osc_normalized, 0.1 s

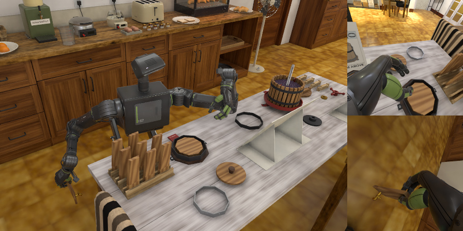R 96 -511 424, -38 28 -88, 6 -94 -32, 7, tips 17 37 125, 22 60 122, 4 58 119, -10 40 66, -21 39 60. L 439 218 960, 2 -70 -71, -98 -14 11, 34, tips 15 -22 124, 24 -71 126, 7 -72 125, -10 -40 66, -21 -39 60. Base. Camera 1362 -444 1679, -75 36 -55, 41 91 4

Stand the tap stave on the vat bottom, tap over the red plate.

[0.052, -0.108, 0.008, -0.048, -0.004, 0.024, 0.99, 0.000, 0.000, 0.000, 0.000, 0.000, 0.000, 0.000, 0.000, 0.000, 0.000, 0.000, 0.000, 0.000, 0.000, 0.000, 0.000, 0.000, 0.000, 0.000, 0.000, 0.000, 0.29, 0.000, 0.000, 0.000, 0.000, 0.000, 0.000, 0.000, 0.000, 0.000, 0.000, 0.000, 0.000, 0.000, 0.000, 0.000, 0.000, 0.000, 0.000]
